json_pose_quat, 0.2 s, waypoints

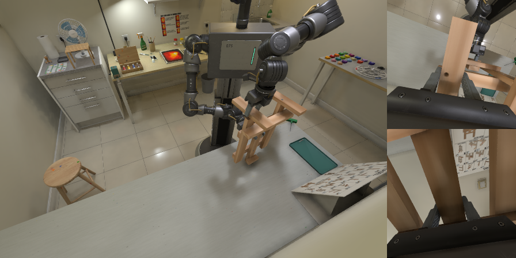R 480 115 251, 83 56 2, -56 83 0, 48. L 533 23 466, -14 -9 -99, -56 83 0, 47. Base. Camera 1135 -186 975, -69 -6 -73, -7 100 -2
{"right": {"position": [0.480, 0.115, 0.251], "rotation": [0.682, -0.205, 0.671, 0.209], "gripper": 0.048}, "left": {"position": [0.533, 0.023, 0.466], "rotation": [0.079, 0.291, -0.953, 0.023], "gripper": 0.047}, "base": [0.000, 0.000, 0.000]}

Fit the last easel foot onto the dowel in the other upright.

{"right": {"position": [0.480, 0.115, 0.246], "rotation": [0.677, -0.207, 0.675, 0.206], "gripper": 0.038}, "left": {"position": [0.533, 0.024, 0.463], "rotation": [0.080, 0.291, -0.953, 0.023], "gripper": 0.038}}
